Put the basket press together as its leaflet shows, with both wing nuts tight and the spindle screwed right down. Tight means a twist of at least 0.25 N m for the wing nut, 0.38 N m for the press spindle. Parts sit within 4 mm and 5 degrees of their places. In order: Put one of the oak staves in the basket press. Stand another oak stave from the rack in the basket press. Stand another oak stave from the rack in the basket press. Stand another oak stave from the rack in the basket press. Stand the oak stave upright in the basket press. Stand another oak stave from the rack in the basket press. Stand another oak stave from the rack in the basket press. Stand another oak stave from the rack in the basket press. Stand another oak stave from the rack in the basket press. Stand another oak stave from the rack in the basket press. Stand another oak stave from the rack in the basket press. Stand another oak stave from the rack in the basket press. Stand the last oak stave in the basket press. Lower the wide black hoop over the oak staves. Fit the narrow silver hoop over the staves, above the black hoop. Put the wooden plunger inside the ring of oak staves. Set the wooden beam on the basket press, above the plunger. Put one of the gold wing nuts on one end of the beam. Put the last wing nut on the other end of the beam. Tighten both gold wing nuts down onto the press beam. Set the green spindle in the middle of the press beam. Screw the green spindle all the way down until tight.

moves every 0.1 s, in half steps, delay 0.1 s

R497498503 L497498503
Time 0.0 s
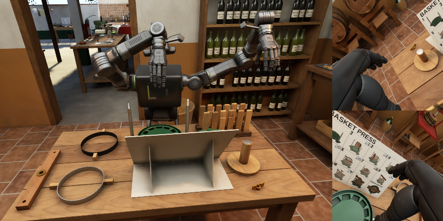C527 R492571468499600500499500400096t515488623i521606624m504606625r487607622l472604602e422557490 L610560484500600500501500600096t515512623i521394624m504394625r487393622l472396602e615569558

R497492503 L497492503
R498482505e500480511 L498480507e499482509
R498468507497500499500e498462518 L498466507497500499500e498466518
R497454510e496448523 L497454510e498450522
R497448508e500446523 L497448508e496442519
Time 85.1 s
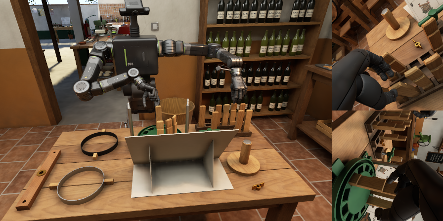C527 R470620509498568427600500497036t514512624i515581625m507544574r490540565l479538559e374601521 L596619517501600501491499600025t515473624i524434625m506433625r490460566l479461560e581565617

R419464478529528497500r500500501e451476500
R419464478529528497500l500500501e449474502
R419466478528526496500e446472506
R419468478528526494500e442474510
R419468478528526494500e441474514
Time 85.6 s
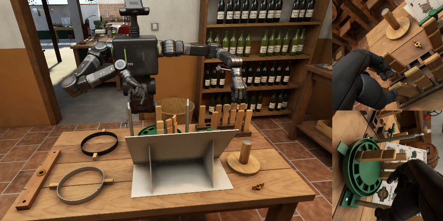C527 R449612504486584448596499474036t514512624i515581625m507544574r490540566l478539560e358595522 L596619517501600501491499600025t515473624i524434625m506433625r490460566l479461560e581565617

R419466480527528492500e439470519
R417468480526528490500
R416466481525526488500
R416468481525526488500
R412466478527526485500
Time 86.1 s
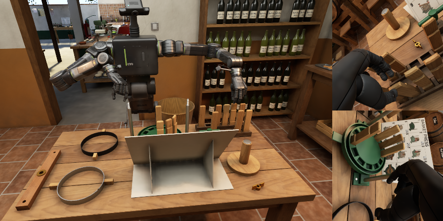C527 R428604500485595473588500452036t514512624i515581625m507544574r490540566l478539560e341587530 L596619517501600501491499600025t515473624i524434625m506433625r490460566l479461560e581565617

R412468476527526485500
R410470477524526484500
R409470480521526483500
R404468479520524484500
R400466481515518488500
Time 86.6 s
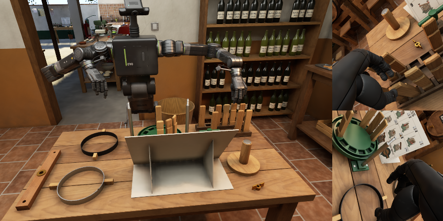C527 R405596495496600496574500433036t514512624i515581625m507544574r490540566l478539560e324578545 L596619517501600501491499600025t515473624i524434625m506433625r490460566l479461560e581565617

R397464482508510493500
R392464482
R392464482
R392460482
R395460483
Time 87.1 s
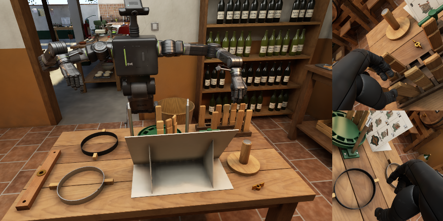C527 R378587491500600499571500430036t514512624i515581625m507544574r490540566l478539560e313567562 L596619517501600501491499600025t515473624i524434625m506433625r490460566l479461560e581565617

R397462484
R409468486
R427476488
R457486493
R483494496
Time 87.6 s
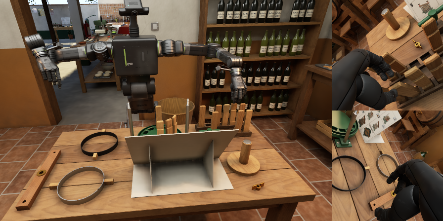C527 R358579488500600499571499430036t514512624i515581625m507544574r490540566l478539560e311562568 L596619517501600501491499600025t515473624i524434625m506433625r490460566l479461560e581565617

hold
hold
hold
hold
R501502497
hold
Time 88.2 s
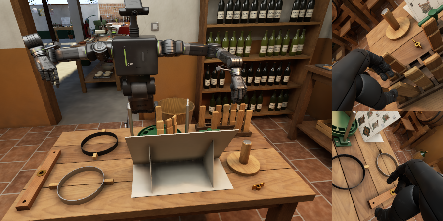C527 R358579488499600499571500430036t514512624i515581625m507544574r490540566l478539560e311562568 L596619517501600501491499600025t515473624i524434625m506433625r490460566l479461560e581565617

hold
hold
L504518500498500501500
L507538502498502501500i500502500m500502500
R499500498 L507550502t500497500i500504500m500504500
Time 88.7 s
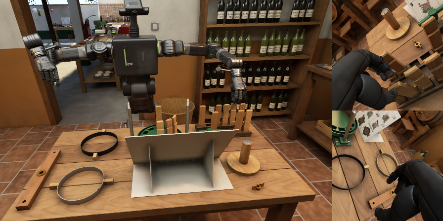C527 R358580488499600499571500430036t514512624i515581625m507544574r490540566l478539560e311562568 L597622518500600500492500600024t515473624i524434625m506434625r490460566l479461560e581565617

L502546499i500504500e501506491
L499530498i500505500m500504500e500506496
Lt500497500i500505500m500504500e500502500
L500500500i500505500m500504500
Lt500497501i500505500m500504501
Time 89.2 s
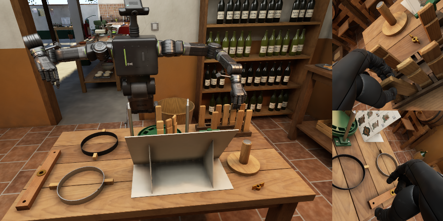C527 R358580488499600499571500430036t514512624i515581625m507544574r490540566l478539560e311562568 L597629518500600500492500600013t515468624i524442625m506440625r490460566l479461560e581565616

Lt500497501i500505500m500504501
Lt500499500i500502500m500505500
Lt500501500i500500499m500506500
L500496500t500494499i499504499m500502499
L500480500t501482495i498508498m500505497r500500498l500500498
